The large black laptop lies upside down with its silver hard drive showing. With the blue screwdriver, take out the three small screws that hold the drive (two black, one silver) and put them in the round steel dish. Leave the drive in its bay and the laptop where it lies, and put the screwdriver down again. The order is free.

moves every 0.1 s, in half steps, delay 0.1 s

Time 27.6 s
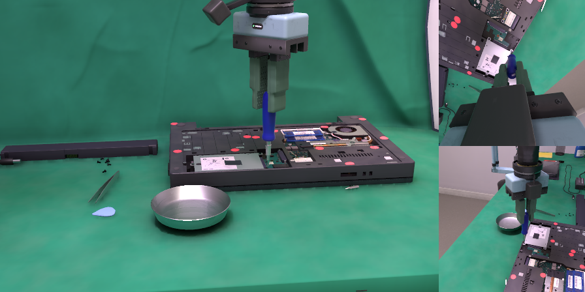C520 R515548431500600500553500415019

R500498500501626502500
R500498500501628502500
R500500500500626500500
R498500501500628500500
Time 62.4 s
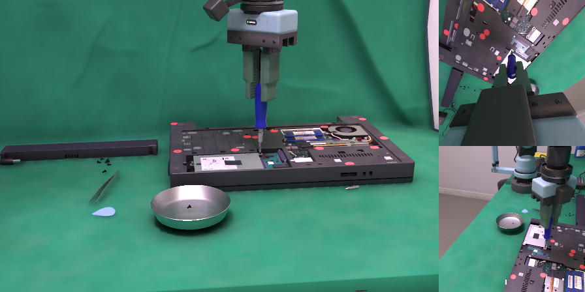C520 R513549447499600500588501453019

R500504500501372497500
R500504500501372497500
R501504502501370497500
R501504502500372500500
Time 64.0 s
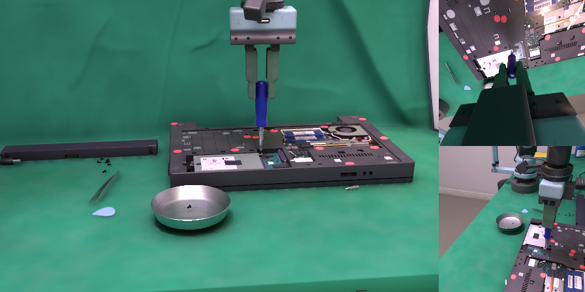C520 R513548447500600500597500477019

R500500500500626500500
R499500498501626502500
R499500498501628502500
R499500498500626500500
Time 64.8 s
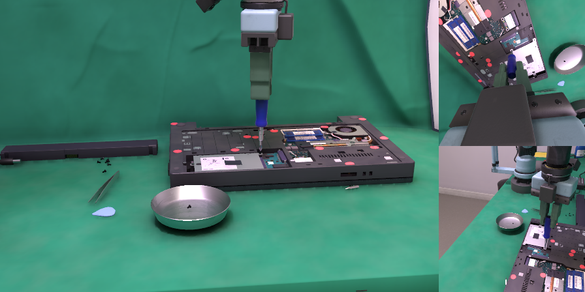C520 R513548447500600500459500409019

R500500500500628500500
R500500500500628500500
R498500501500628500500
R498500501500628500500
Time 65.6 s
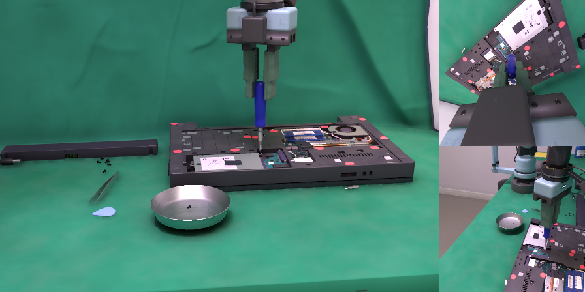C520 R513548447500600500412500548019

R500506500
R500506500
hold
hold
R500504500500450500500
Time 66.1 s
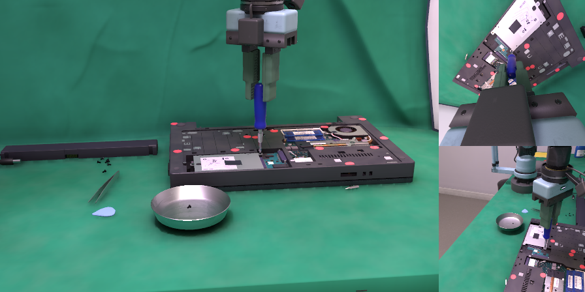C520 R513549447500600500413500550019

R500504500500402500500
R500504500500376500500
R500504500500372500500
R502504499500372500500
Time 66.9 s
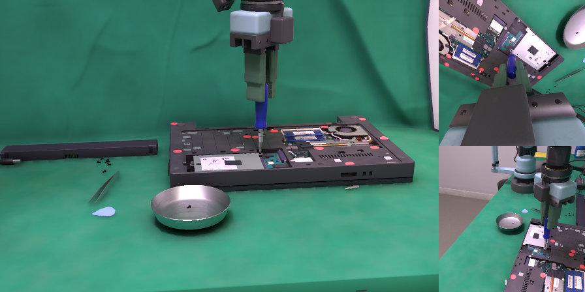C520 R513549447500600500455500410019

R503504501500372500500
R501504502499372498500
R500504500501372497500
R500504500502370499500
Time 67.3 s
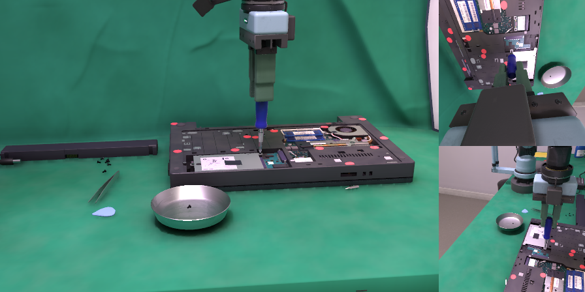C520 R513549447500600500541500409019

R503504501500372500500
R501504502500370500500
R501504502499372498500
R500504500501370497500
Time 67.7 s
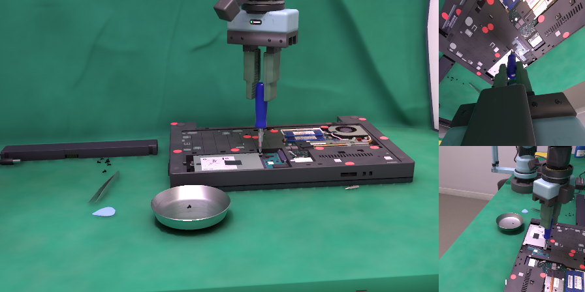C520 R513549447500600500596500473019

R500504500502372499500
R500504500502372499500
R501504502500372500500
R501504502500370500500
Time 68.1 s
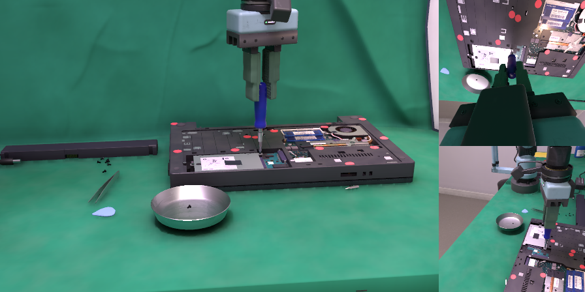C520 R513549447500600500582500557019

R501504502500378500500
R500500500502420499500
R500496500502474499500
R500496500502540499500
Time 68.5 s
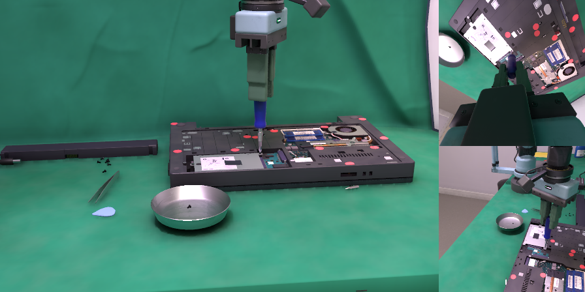C520 R513549447500600500540500592019

R500496500500592500500
R500498500500620500500
R500500500498626501500
R500500500498624501500
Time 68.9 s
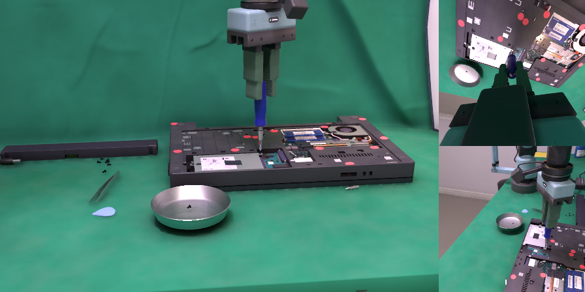C520 R513548447500600500591500541019

R502500499500624500500
R502500499500626500500
R500500500500626500500
R500500500500626500500
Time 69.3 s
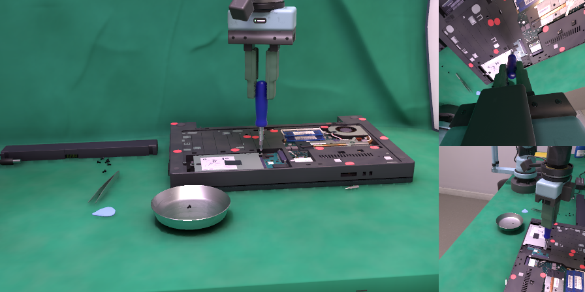C520 R513548447500600500590500456019

R500500500500626500500
R500500500500626500500
R499498498500628500500
R499498498500628500500
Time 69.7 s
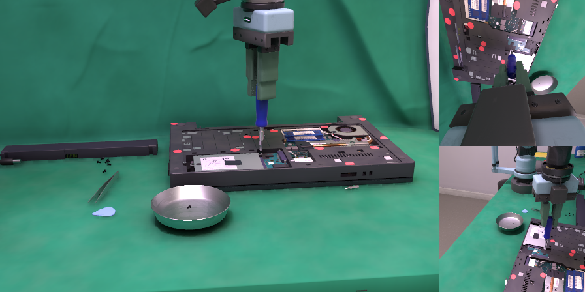C520 R513548447500600500524500403019

R500500500500626500500
R500500500500626500500
R500500500500628500500
R500500500500626500500
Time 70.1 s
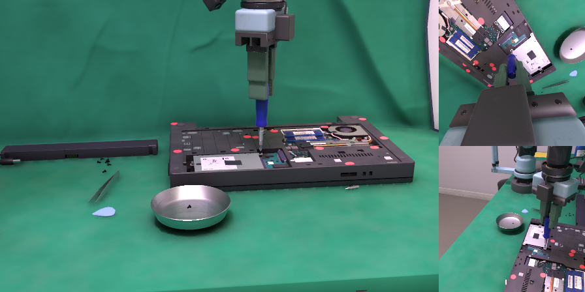C520 R513548447500600500440500420019

R500500500500626500500
R498500501500626500500
R498500501500626500500
R498500501500628500500
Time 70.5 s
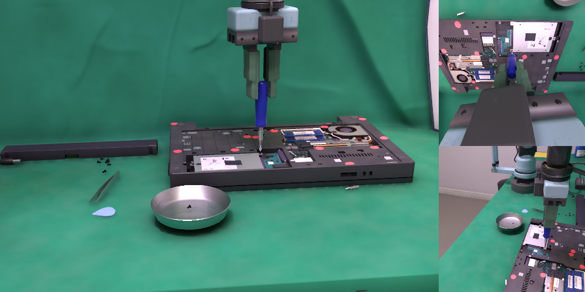C520 R513548447500600500400500496019

R500500500500618500500
R500502500499578498500
R500504500
R500506500500506500500
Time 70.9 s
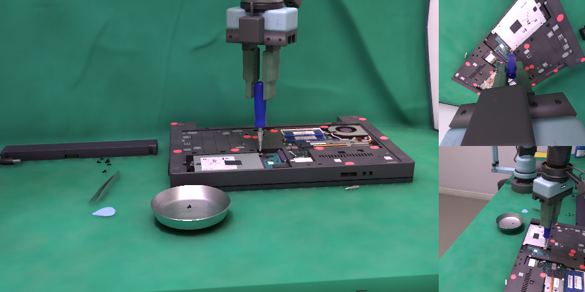C520 R513548447500600500413500550019

R500506500
hold
hold
R500504500500450500500
R500504500500402500500
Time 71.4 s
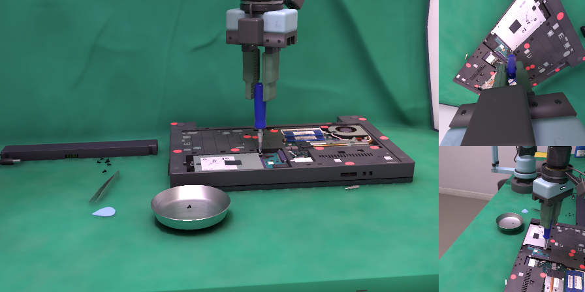C520 R513549447500600500412500548019

R500504500500376500500
R502504499500372500500
R502504499500372500500
R502504499500372500500
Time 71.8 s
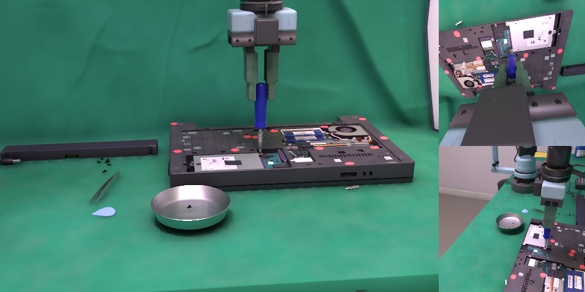C520 R513549447500600500406500467019

R502504499500372500500
R502504499500372500500
R502504499500370500500
R500504500499370498500
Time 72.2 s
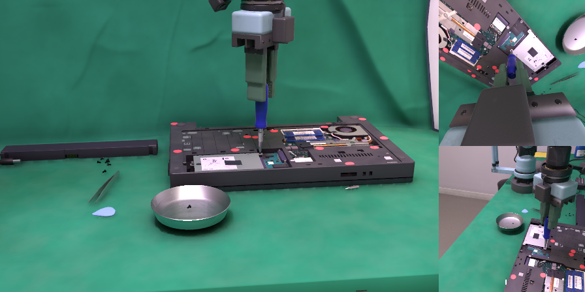C520 R513549447500600500465500406019

R501504502499372498500
R503504501500370500500
R503504501500370500500
R502504499502372499500
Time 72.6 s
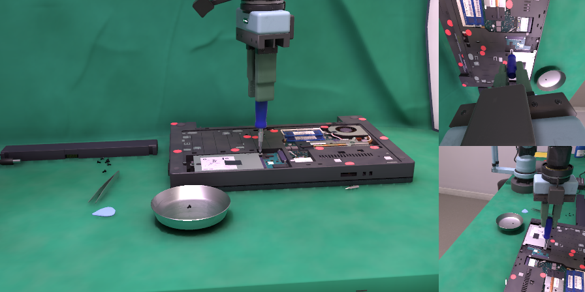C520 R513549447499600500551500414019

R501504502501372497500
R501504502501370497500
R501504502499370498500
R501504502502372499500
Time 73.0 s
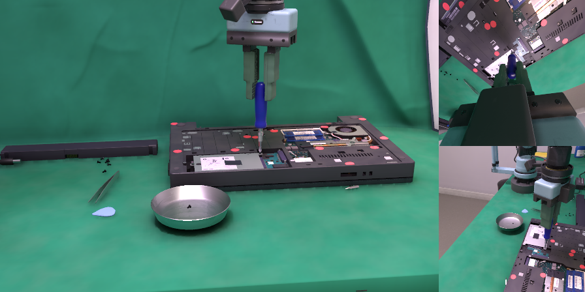C520 R513549447500600500599500485019

R501504502502372499500
R501504502502372499500
R501504502502372499500
R501504502502380499500
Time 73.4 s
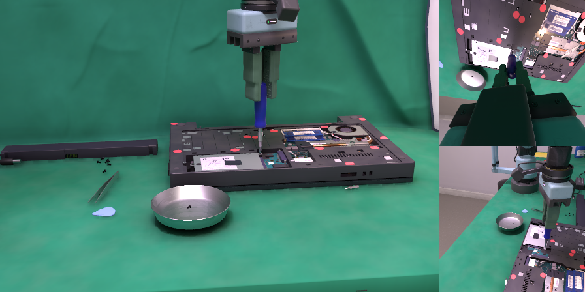C520 R513549447500600500575501566019

R500500500502418499500
R501496502502472499500
R500496500500540500500
R500496500500592500500
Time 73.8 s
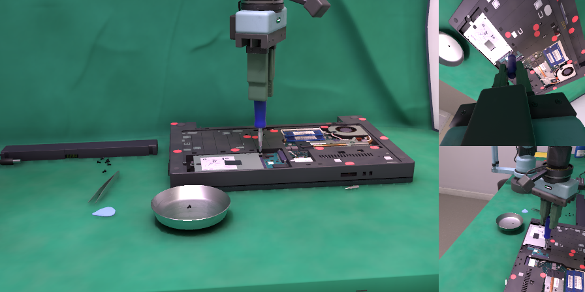C520 R513548448500600500543500591019

R500498500500618500500
R500500500500624500500
R502500499500626500500
R502500499500626500500
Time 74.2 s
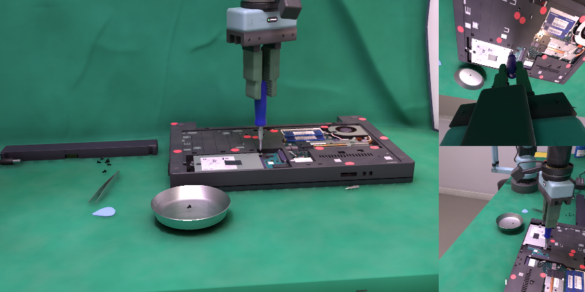C520 R513548447500600500595500531019

R500500500500626500500
R500500500500628500500
R500500500500626500500
R500500500501626502500
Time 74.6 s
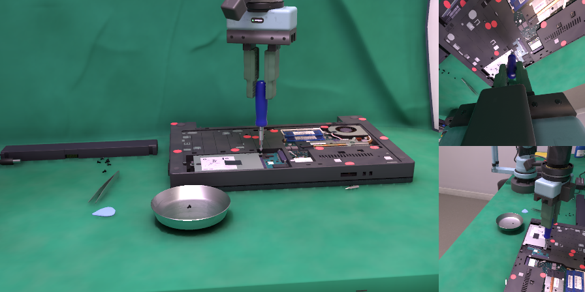C520 R514548447501600500585500447019

R499500498501626502500
R499498498500626500500
R500498500500628500500
R500500500500626500500
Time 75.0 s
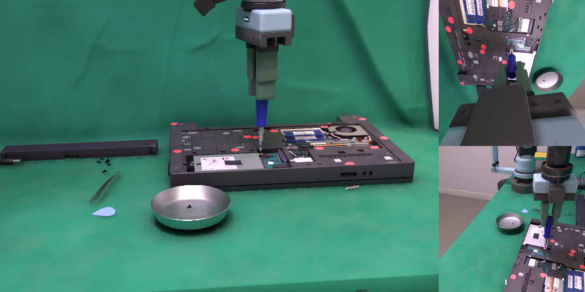C520 R513548447500600500513500401019

R500500500500626500500
R499500498500626500500
R500500500500626500500
R498500501500626500500
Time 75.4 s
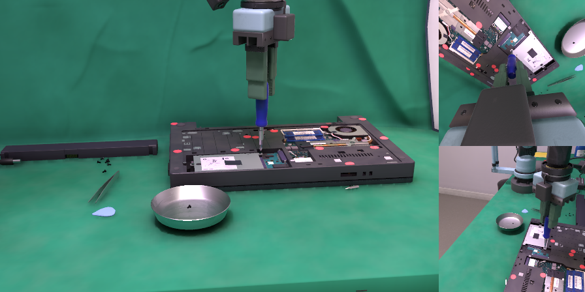C520 R513548447500600500432500427019

R498500501500626500500
R498500501500628500500
R500500500500628500500
R500500500500618500500
